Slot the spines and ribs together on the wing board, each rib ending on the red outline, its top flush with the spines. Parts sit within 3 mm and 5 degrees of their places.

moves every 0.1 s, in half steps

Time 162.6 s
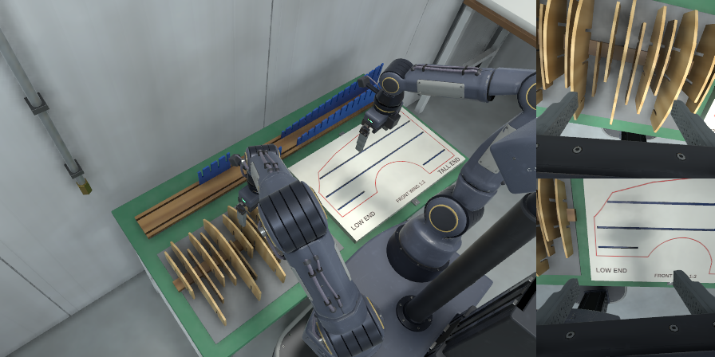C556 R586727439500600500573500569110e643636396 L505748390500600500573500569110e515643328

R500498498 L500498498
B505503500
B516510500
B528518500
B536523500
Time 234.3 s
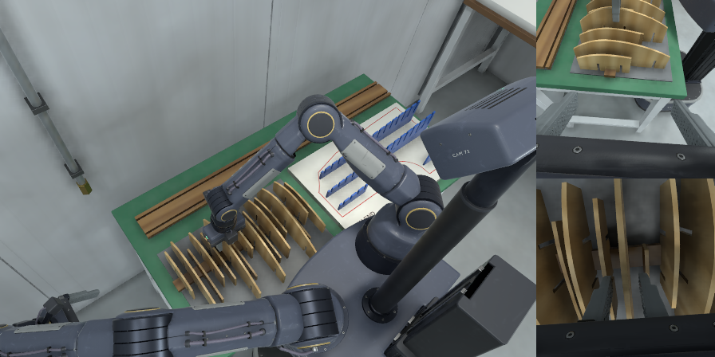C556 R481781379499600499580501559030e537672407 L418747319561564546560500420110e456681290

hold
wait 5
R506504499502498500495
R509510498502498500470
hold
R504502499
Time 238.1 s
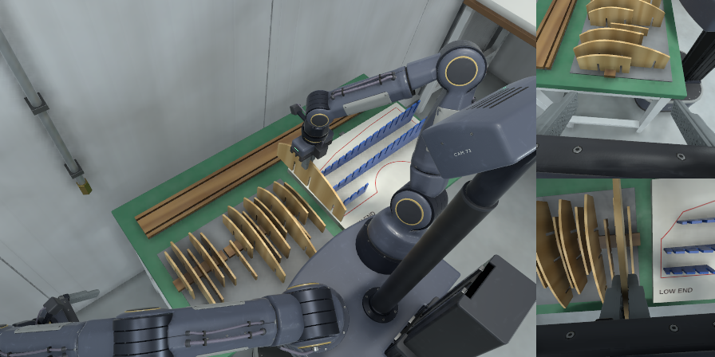C556 R541740425499600499580501560005e608640416 L418747319561564546560500420110e456681290

R589498561
R586500559
R584502558
R584502560
R586500567
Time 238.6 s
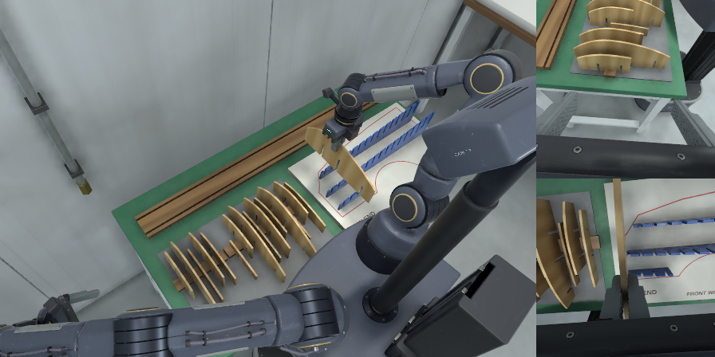C556 R564740441499600499580501560005e620638407 L418747319561564546560500420110e456681290

R587498565
R585498562
R589498565
R588500567
R589500565
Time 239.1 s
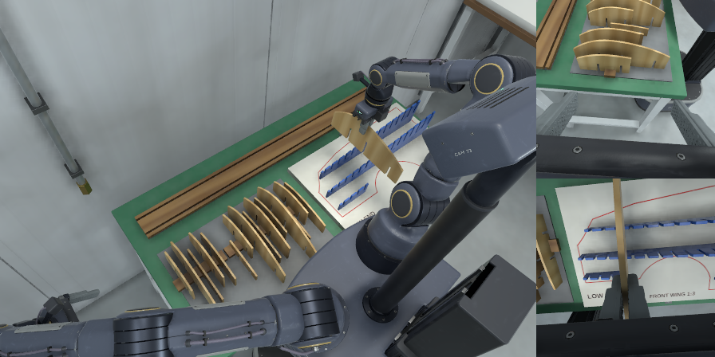C556 R585740457499600499580501560005e623637405 L419747319561564546560500420110e456681290

R590502568
R588502567
R586502567
R585500562
R586498559
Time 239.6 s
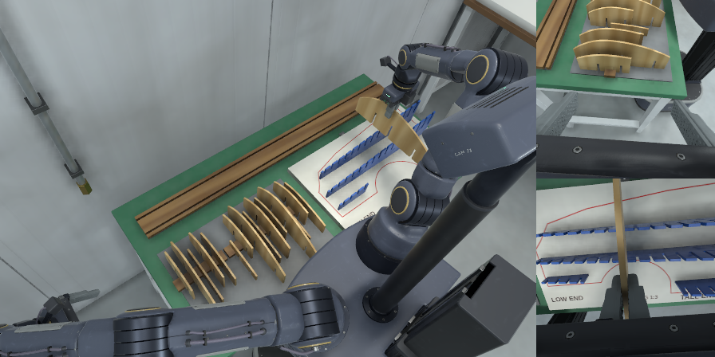C556 R611741477499600499580501560005e623640412 L419747319561564546560500420110e456681290

R586498559e513522537
R589500563
R583502562
R581502564
R582500566
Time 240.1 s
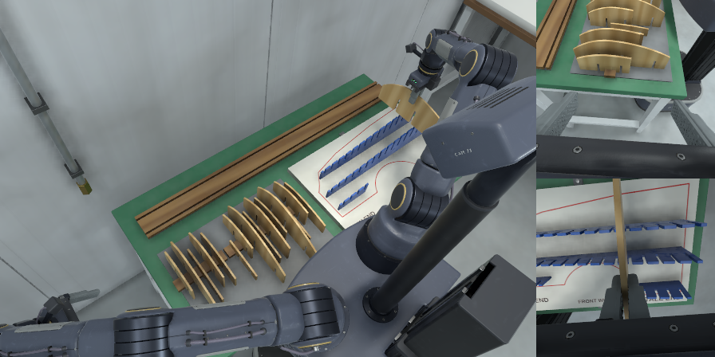C556 R634741494499600499580501560005e626648424 L419747319561564546560500420110e456681290

R585496564
R580498557
R572500548
R561502541
R548504532
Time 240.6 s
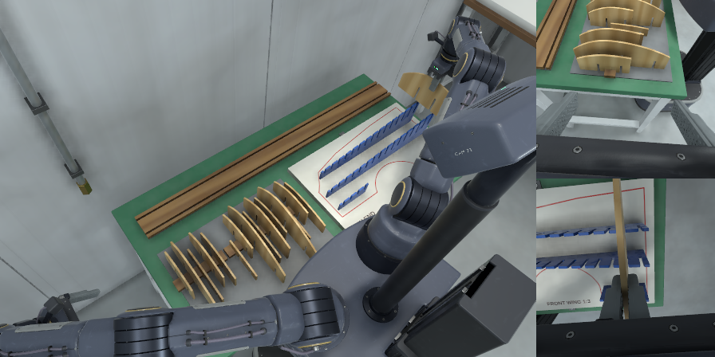C556 R654741509499600499580501560005e632661437 L419747319561564546560500420110e456681290

R532512523
R520520512
R509522504
R504516499
R502508498
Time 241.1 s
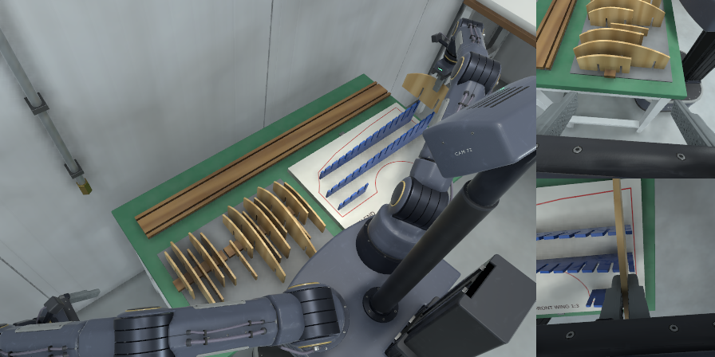C556 R659746512500600500580500560005e634667441 L419747319561564546560500420110e456681290

R500502498
hold
hold
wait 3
R501498496
hold
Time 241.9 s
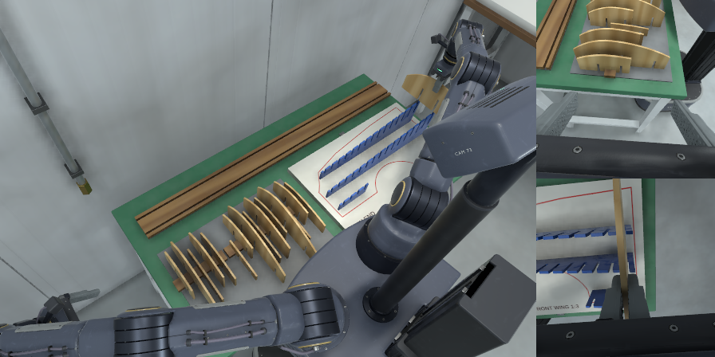C556 R659747512500600499580501560005e634667441 L419747319561564546560500420110e456681290

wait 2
R502500498
R505502497
R505504497
R503506496
R503508496
